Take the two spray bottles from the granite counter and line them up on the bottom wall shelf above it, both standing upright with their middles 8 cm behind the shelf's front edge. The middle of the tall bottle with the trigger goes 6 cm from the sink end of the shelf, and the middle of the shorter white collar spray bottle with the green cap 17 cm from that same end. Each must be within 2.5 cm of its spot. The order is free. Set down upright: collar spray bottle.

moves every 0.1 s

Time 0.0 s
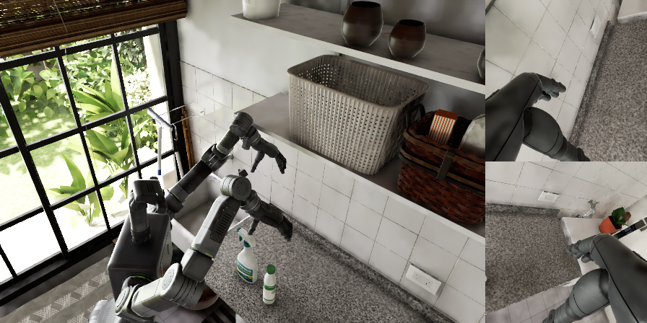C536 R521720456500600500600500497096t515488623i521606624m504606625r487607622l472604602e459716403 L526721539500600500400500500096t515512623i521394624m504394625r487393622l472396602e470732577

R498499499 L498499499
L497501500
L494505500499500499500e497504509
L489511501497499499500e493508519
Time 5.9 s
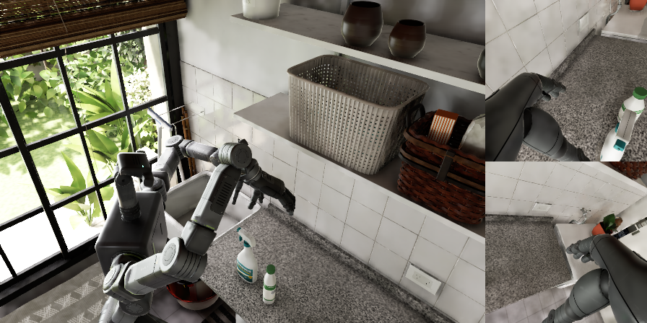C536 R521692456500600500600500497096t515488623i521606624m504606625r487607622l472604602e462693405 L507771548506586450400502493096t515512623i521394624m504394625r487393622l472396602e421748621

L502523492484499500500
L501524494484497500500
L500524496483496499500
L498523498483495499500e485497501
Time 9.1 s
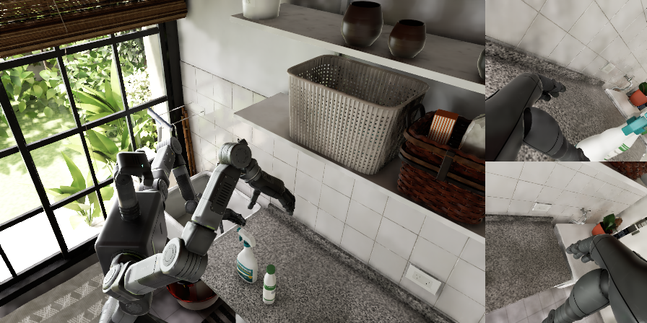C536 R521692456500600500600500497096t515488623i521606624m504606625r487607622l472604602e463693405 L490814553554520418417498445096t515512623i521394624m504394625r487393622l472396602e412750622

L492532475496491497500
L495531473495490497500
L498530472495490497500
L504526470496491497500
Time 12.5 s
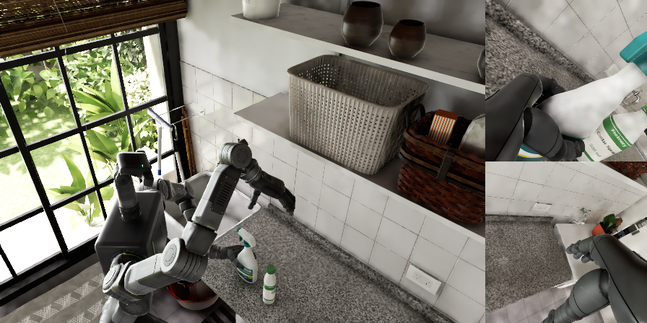C536 R521692456500600500600500497096t515488623i521606624m504606625r487607622l472604602e463693405 L508834519569509428428497431058t515490624i521417625m504416625r488415622l473410609e427802600

Li500505500m500505500r500505500l500506500
Lt500501500i500505500m500505500r500505500l500506501
Li500501500m500505500r500505500l500505500
Lt500499500m499500500r499500500l500506500
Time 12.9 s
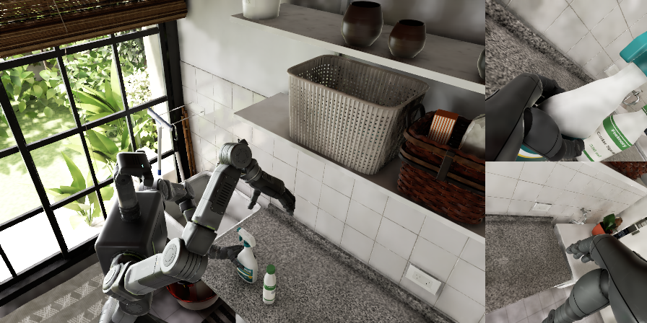C536 R521692456500600500600500497096t515488623i521606624m504606625r487607622l472604602e463693405 L508834519569509428428497431054t515490624i521421625m504421625r488420622l473416609e427802600

Lt501485499i500506500m500502500r500501500l500508500
Lt502472496i500513498m500505499r500502500
Lt502465492i500517497m500508498r501504499l500501500
Lt502467492m500508498r500505499l500502500
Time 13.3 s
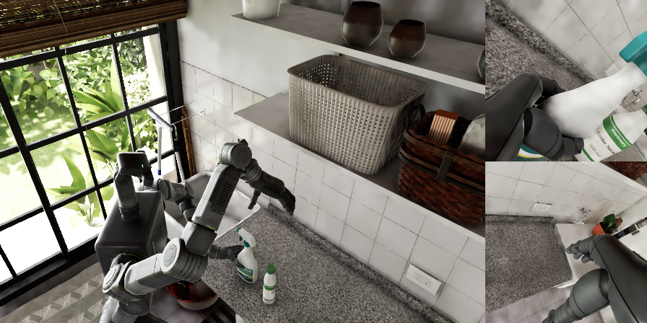C536 R521692456500600500600500497096t515488623i521606624m504606625r487607622l472604602e463693405 L508834519569509428428498431050t515486624i521422626m504421625r488420621l473421609e427802600

Lt502465491i499519496m500510497
L499496500
L498493499t502466491
L499488500m501510498
L500482500
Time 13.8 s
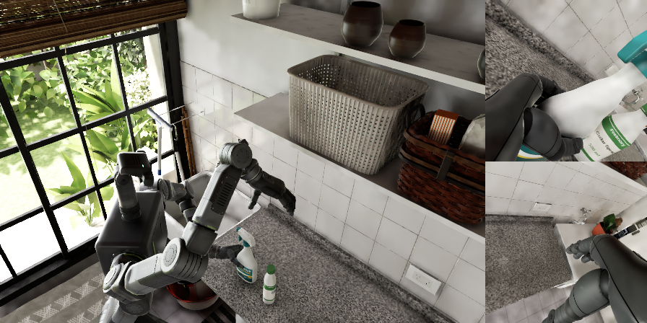C536 R521692456500600500600500497096t515488623i521606624m504606625r487607622l472604602e463693405 L507832519569509428428497431050t514486624i520422625m503421625r487421621l472421609e427802601

L501478500
L500476500
L499476500
L499478499
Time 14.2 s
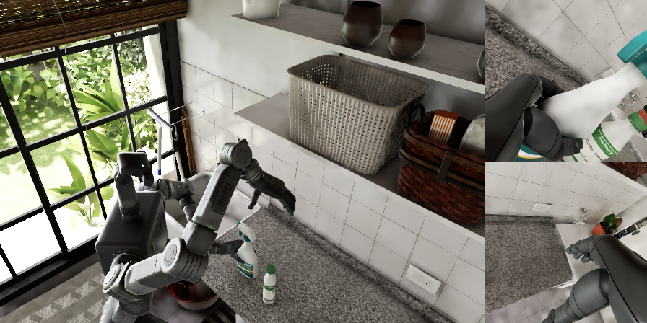C536 R521692456500600500600500497096t515488623i521606624m504606625r487607622l472604602e463693405 L508824520569509428428497431050t514486624i520422625m504421625r487421621l472421609e427799603

L499485499
hold
hold
hold
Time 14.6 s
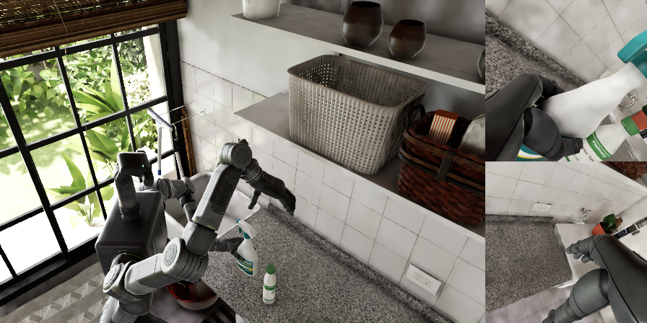C536 R521692456500600500600500497096t515488623i521606624m504606625r487607622l472604602e463693405 L508821520569509428428497431050t514486624i520422625m504421625r487421621l472421609e427798604

L500494498500498499500
L501489498500496499500
L504483497500495499500
L506478496501493500500
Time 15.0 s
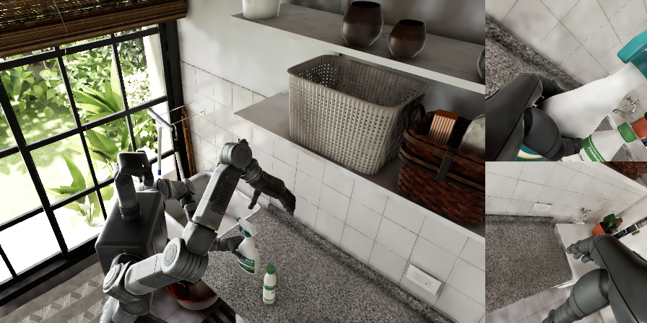C536 R521692456500600500600500497096t515488623i521606624m504606625r487607622l472604602e463693405 L509817519573508432432498427050t514486624i520422625m504421625r487421621l472421609e428799603

L509472494500492499500
L511467493500490499500e517510485
L513461491500489499500
L514456490500489500500
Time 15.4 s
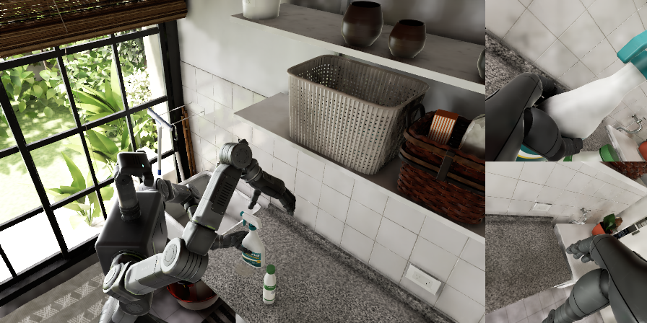C536 R521692456500600500600500497096t515488623i521606624m504606625r487607622l472604602e463693405 L515804517582508443443498418049t514486624i520422625m504421625r487421621l472421609e434803597

L515453489500490500500
L516451490500491500500
L515452489500493500500e534502472
L514453489500494500500t505465491l502503500
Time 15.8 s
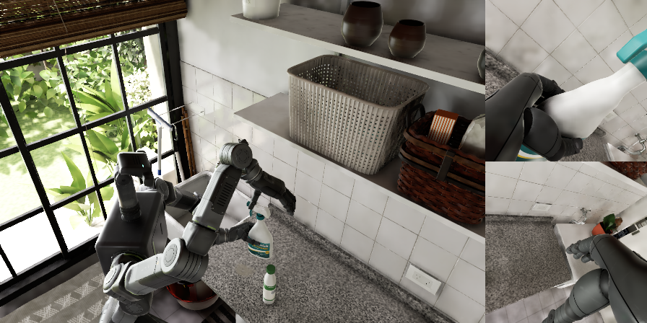C536 R521692456500600500600500497096t515488623i521606624m504606625r487607622l472604602e463693405 L522786514588509453453498412049t514486624i520422625m504421625r487421621l472421609e445807586

L514453489500495500500
L514453488500496500500
L515453486500497500500e529499462
L515453485500497500500e522507453
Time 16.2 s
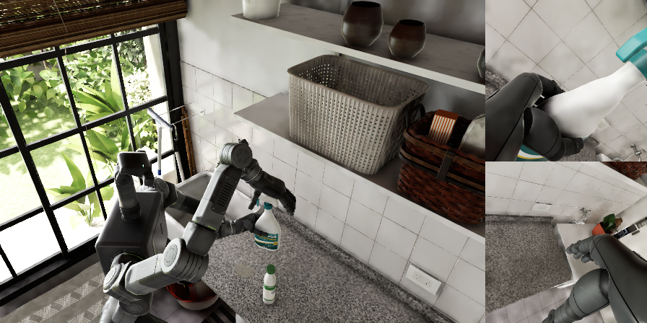C536 R521692456500600500600500497096t515488623i521606624m504606625r487607622l472604602e463693405 L528769510590509457457498410049t515486624i520422625m504422625r487421621l473422609e459805573

L514453486e517510446
L513452487500498499500e517505445
L512451488l500502500
L511451489
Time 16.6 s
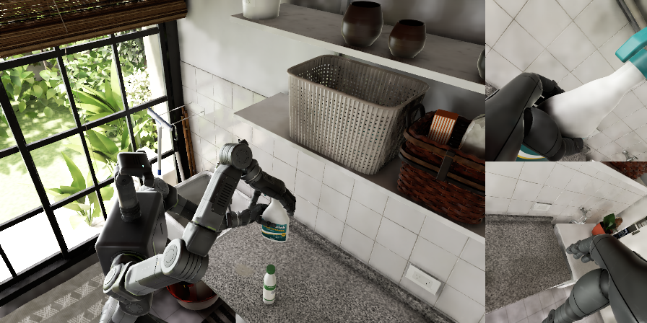C536 R521692456500600500600500497096t515488623i521606624m504606625r487607622l472604602e463693405 L534751505591509459459498409049t515486624i520422625m504422625r487421621l472422609e466806553

L509450489
L508451489
L507451490
L507452491
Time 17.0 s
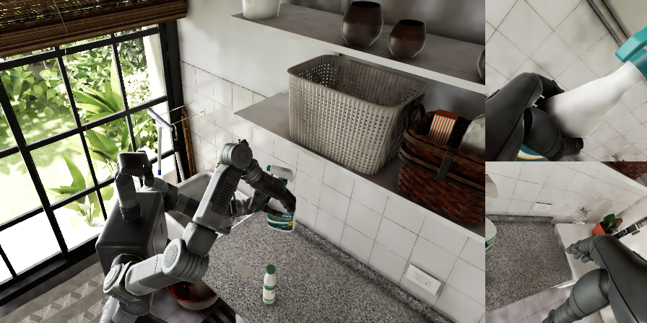C536 R521692456500600500600500497096t515488623i521606624m504606625r487607622l472604602e463693405 L538732500591509459459498409049t515486624i520422625m504422625r487421621l472422609e478794542

L506452491
L505451492e519461482
L501449493e518458486
L498448495500501499500e516455491
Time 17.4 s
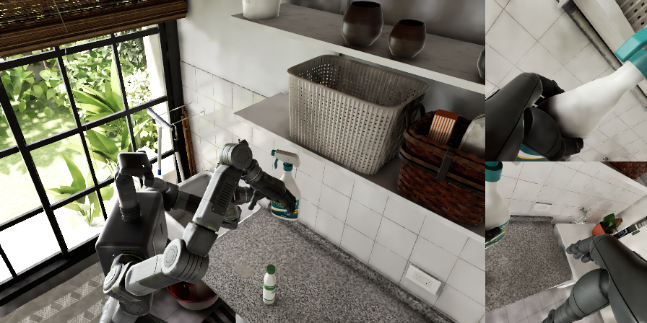C536 R521692456500600500600500497096t515488623i521606624m504606625r487607622l472604602e463693405 L541713497591509459459498409049t515486624i520422625m504422625r487421621l472422609e485778535

L495448497e514452497
L495449499500501499500e512451503
L494449501500501498500
L493450502
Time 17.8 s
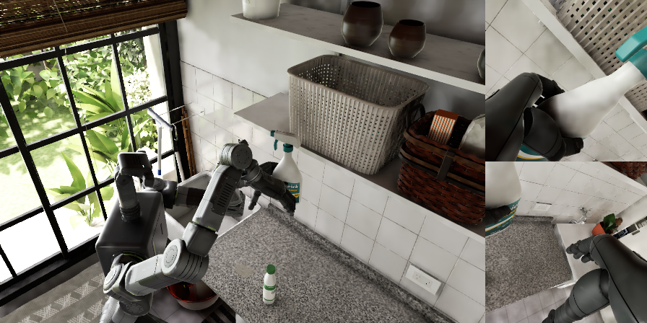C536 R521692456500600500600500497096t515488623i521606624m504606625r487607622l472604602e463693405 L540694496590507458458499409049t515486624i520422625m504422625r487421621l472422609e490760534

L490450503500501498500
L487451506e500466488
L485451510500500498500
L483452513e497467491
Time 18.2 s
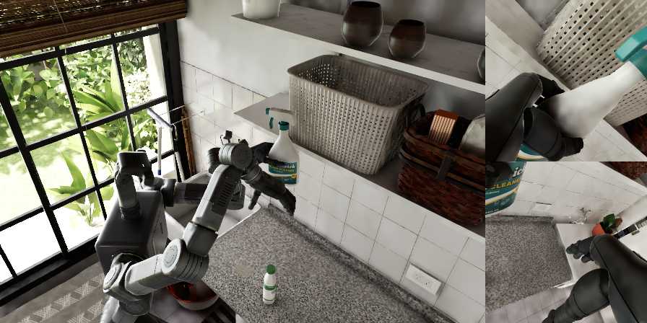C536 R521692456500600501600500497096t515488623i521606624m504606625r487607622l472604602e463693404 L535675499590505458457500410049t515486624i520422625m504422625r487421621l472422609e490745529

L481455516501499498500
L478457518501498498500
L475460521501496498500
L474465524500495498500
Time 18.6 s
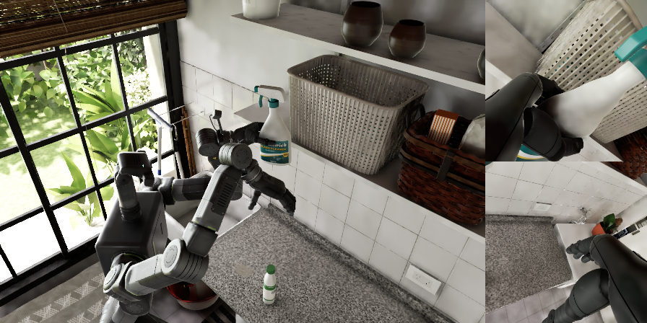C536 R521692456500600500600500497096t515488623i521606624m504606625r487607622l472604602e463693405 L527659506592504461461502408049t515486624i520422625m504422625r487421621l472422609e488731529

L473468528500493498500e493473505
L474470531500491499500e492479494
L475474534500489499500e492485484
L477479536500487499500e493488484
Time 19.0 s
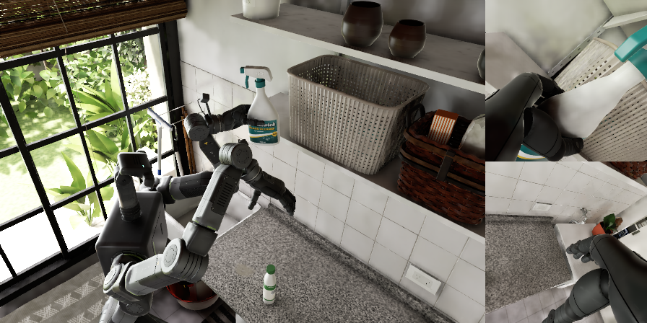C536 R521692456500600500600500497096t515488623i521606624m504606625r487607622l472604602e463693405 L517649519596503473472503404049t515486624i520422625m504422625r487421621l472422609e485722527

L479483538499485499500e495489493
L483486539499484500500e496489502
L485489539499484500500
L486493539499484500500e500494512
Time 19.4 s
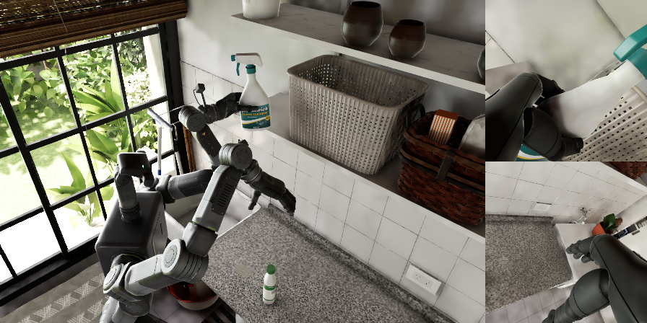C536 R521692456500600500600500497096t515488623i521606624m504606625r487607622l472604602e463693405 L511644535600502493493502400049t515486624i520422625m504422625r487421621l472422609e484718527

L485495538499484500500
L484496536499485500500e501498511
L483498535499485501500
L481499533498485502500e500498509
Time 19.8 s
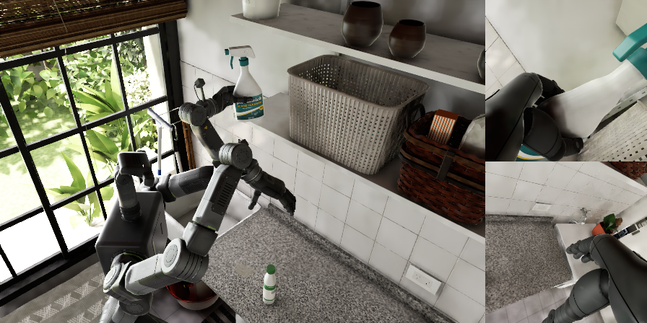C536 R521692456500600500600500497096t515488623i521606624m504606625r487607622l472604602e463693405 L505644551599503514514500401049t515486624i520422625m504422625r487421621l472422609e484716532

L482500533498484502500
L484501533498485502500
L490500535498485502500
L496500536498486502500
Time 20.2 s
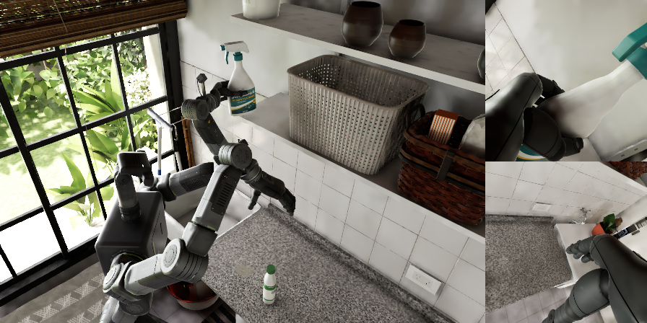C536 R521692456500600500600500497096t515488623i521606624m504606625r487607622l472604602e463693405 L500645566594507534535498406049t515486624i520422625m504422625r487421621l472422609e484716538

L508501532498491502500i501518496m500509498r501504500l499502500
L519503526499496501500
L525503517
L525503511l501503500
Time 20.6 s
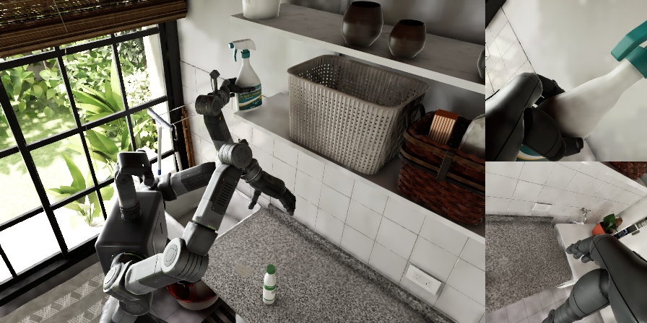C536 R521692456500600500600500497096t515488623i521606624m504606625r487607622l472604602e463693405 L507647576591509540540497408049t515486624i520422625m504422625r487421622l471422609e485719544

L521501506
L516500504
L511500503
L508500502
